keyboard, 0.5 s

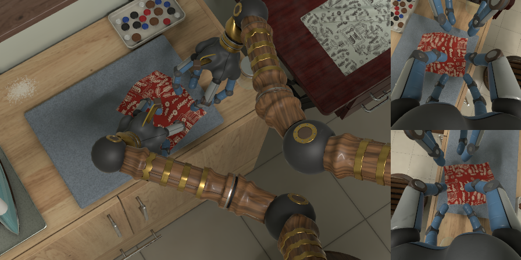R 27 1589 650, -46 79 -41, -5 44 90, 65, tips 0 -42 179, 42 0 179, 0 42 179, -42 0 179. L -59 1589 557, 37 79 50, 90 -44 3, 65, tips 0 42 179, 42 0 179, 0 -42 178, -42 0 178. Camera 1713, 2 94 33, 100 -2 0

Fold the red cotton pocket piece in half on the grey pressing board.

R> f21 L> f21
